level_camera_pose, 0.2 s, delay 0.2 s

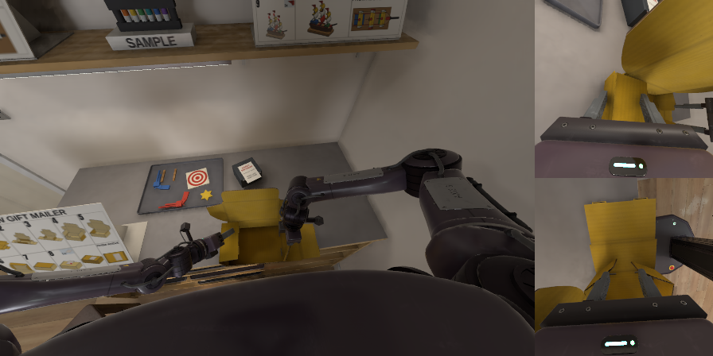R 86 707 225, 0 100 -2, 9 -2 -100, 51. L -167 706 230, 45 66 61, 80 -60 7, 59. Base. Head -9 54. Camera 1589, 0 81 58, 100 0 0
R521677306500600498509498400051 L458676308545566561580440507059 B500500500 E500500

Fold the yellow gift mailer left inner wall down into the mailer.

R521678307500600505509505401046 L458676308545566561579440507058
